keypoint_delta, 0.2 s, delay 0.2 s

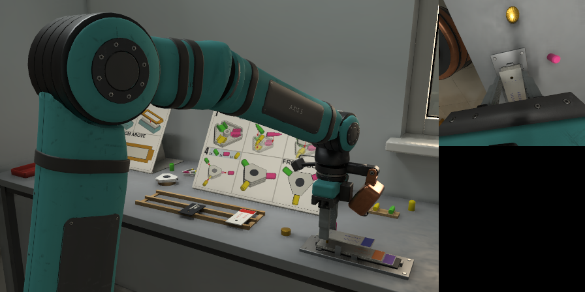R 239 404 852, 0 100 0, 51 0 86, 43. Camera 455, 0 24 97, 100 0 0

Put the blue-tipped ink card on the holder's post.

R501510499504500506497500494
